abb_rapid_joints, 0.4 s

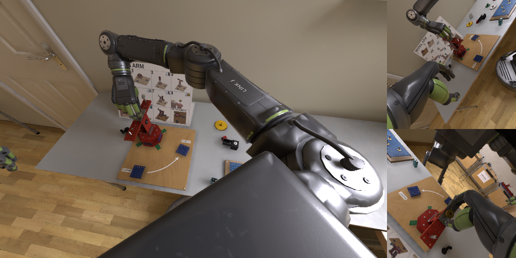R joints 93 4 -92 44 127 -107 -113, 492 -18 1013, 0 0 -100, -94 35 0, 22, tips 15 29 125, 24 66 125, 6 65 125, -10 40 66, -21 39 60. L joints 84 84 -67 109 118 -77 -38, 388 329 1083, 0 0 -100, -42 91 0, 40, tips 15 -19 125, 23 -74 125, 6 -75 126, -10 -40 66, -21 -39 60. Torso joints 433. Base. Head -30 55. Camera 86 -33 1391, 49 -29 -82, -50 -87 0
T_ROB_R: MoveAbsJ [92.6,3.5,-91.9,44.2,126.6,-107.2,-113.3], vmax, fine, tool0;
T_ROB_R: g_MoveTo 21.5;
T_ROB_R: Set_thumb [14.8,28.8,124.7];
T_ROB_R: Set_index [24.0,65.5,125.4];
T_ROB_R: Set_middle [6.0,65.1,125.3];
T_ROB_R: Set_ring [-9.6,40.4,65.6];
T_ROB_R: Set_little [-21.5,39.0,59.6];
T_ROB_L: MoveAbsJ [84.1,83.6,-66.7,109.0,117.9,-77.3,-38.3], vmax, fine, tool0;
T_ROB_L: g_MoveTo 40.4;
T_ROB_L: Set_thumb [14.8,-19.1,124.8];
T_ROB_L: Set_index [23.4,-74.3,125.4];
T_ROB_L: Set_middle [6.0,-74.6,125.5];
T_ROB_L: Set_ring [-9.8,-40.2,66.2];
T_ROB_L: Set_little [-21.4,-38.9,59.6];
Set_torso [433.5];
Set_base [0.0,0.0,0.0];
Set_head [-29.8,55.1];

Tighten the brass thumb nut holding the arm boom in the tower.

T_ROB_R: MoveAbsJ [92.0,7.9,-90.4,50.0,127.6,-101.4,-103.5], vmax, fine, tool0;
T_ROB_R: g_MoveTo 3.7;
T_ROB_R: Set_thumb [17.8,54.6,115.7];
T_ROB_R: Set_index [22.0,53.6,121.4];
T_ROB_R: Set_middle [6.0,53.2,120.4];
T_ROB_R: Set_ring [-9.6,40.4,62.6];
T_ROB_R: Set_little [-20.5,39.0,56.6];
T_ROB_L: MoveAbsJ [84.1,83.6,-66.7,109.1,117.9,-77.3,-38.2], vmax, fine, tool0;
T_ROB_L: g_MoveTo 40.3;
T_ROB_L: Set_thumb [15.1,-18.5,124.9];
T_ROB_L: Set_index [22.7,-75.0,125.3];
T_ROB_L: Set_ring [-9.9,-40.3,65.5];
T_ROB_L: Set_little [-20.8,-38.9,59.8];
Set_base [0.0,-0.2,0.0];
